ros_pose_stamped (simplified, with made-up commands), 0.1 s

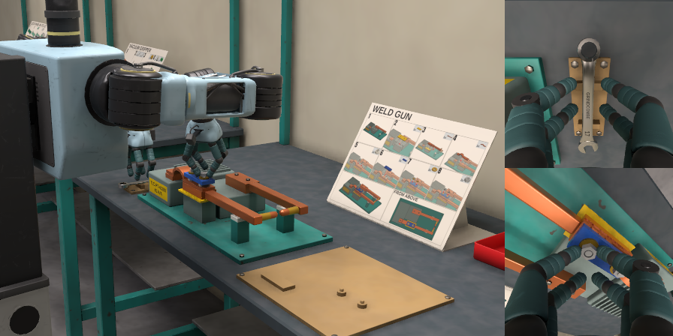R 444 88 130, 14 10 -99, -55 84 0, 15, tips 19 -16 131, 19 16 131, -19 11 129, -19 -11 129. L 449 427 40, 0 0 -100, 11 99 0, 27, tips 19 22 131, 19 -22 131, -19 -22 131, -19 22 131. Base. Camera -527 -1288 611, 61 75 -27, 78 -63 1
right_pose: {position: {x: 0.4445, y: 0.0883, z: 0.1296}, orientation: {x: -0.284, y: 0.955, z: 0.026, w: 0.082}}
right_gripper: {position: 0.0154}
right_thumb: {thumb_x: 0.0189, thumb_y: -0.0157, thumb_z: 0.1308}
right_index: {index_x: 0.0186, index_y: 0.0158, index_z: 0.1310}
right_middle: {middle_x: -0.0186, middle_y: 0.0109, middle_z: 0.1291}
right_ring: {ring_x: -0.0186, ring_y: -0.0110, ring_z: 0.1293}
left_pose: {position: {x: 0.4486, y: 0.4266, z: 0.0401}, orientation: {x: -0.055, y: -0.998, z: 0.001, w: 0.001}}
left_gripper: {position: 0.0272}
left_thumb: {thumb_x: 0.0188, thumb_y: 0.0215, thumb_z: 0.1310}
left_index: {index_x: 0.0186, index_y: -0.0218, index_z: 0.1309}
left_middle: {middle_x: -0.0186, middle_y: -0.0217, middle_z: 0.1310}
left_ring: {ring_x: -0.0186, ring_y: 0.0216, ring_z: 0.1308}
base: {forward: 0.0000, left: 0.0000, turn_left: 0.000}

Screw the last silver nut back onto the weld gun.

right_pose: {position: {x: 0.4352, y: 0.0953, z: 0.1300}, orientation: {x: -0.581, y: 0.809, z: 0.053, w: 0.070}}
right_gripper: {position: 0.0204}
right_thumb: {thumb_x: 0.0189, thumb_y: -0.0180, thumb_z: 0.1307}
right_index: {index_x: 0.0186, index_y: 0.0175, index_z: 0.1309}
right_middle: {middle_x: -0.0186, middle_y: 0.0133, middle_z: 0.1291}
right_ring: {ring_x: -0.0186, ring_y: -0.0137, ring_z: 0.1294}
left_pose: {position: {x: 0.4486, y: 0.4265, z: 0.0402}, orientation: {x: -0.055, y: -0.998, z: 0.001, w: 0.001}}
left_gripper: {position: 0.0275}
left_thumb: {thumb_x: 0.0188, thumb_y: 0.0218, thumb_z: 0.1311}
left_index: {index_x: 0.0186, index_y: -0.0225, index_z: 0.1314}
left_middle: {middle_x: -0.0186, middle_y: -0.0223, middle_z: 0.1314}
left_ring: {ring_x: -0.0186, ring_y: 0.0222, ring_z: 0.1316}
base: {forward: 0.0001, left: -0.0002, turn_left: 0.000}
